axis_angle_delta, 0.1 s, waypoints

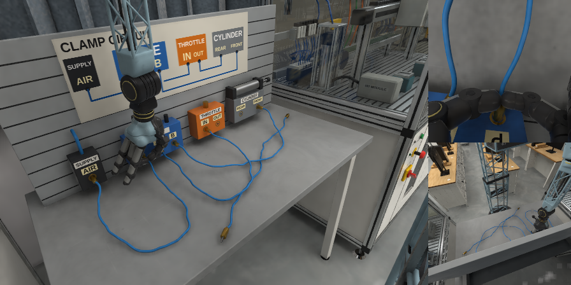R 696 -6 68, 19 -2 -98, 12 99 0, 0, tips 0 -10 158, 30 102 174, 0 11 161, -30 105 172. Base. Camera 60 429 555, 54 -67 -51, -80 -59 -6

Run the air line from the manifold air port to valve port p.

position: -0.3 0.0 -0.2; rotation: 0.63 0.41 -0.65 0.5; thumb: 0.0 0.6 -0.4; index: 0.0 0.3 -0.2; middle: 0.0 -1.3 -0.8; ring: 0.0 0.5 -0.3
base: 0.0 0.0 0.0
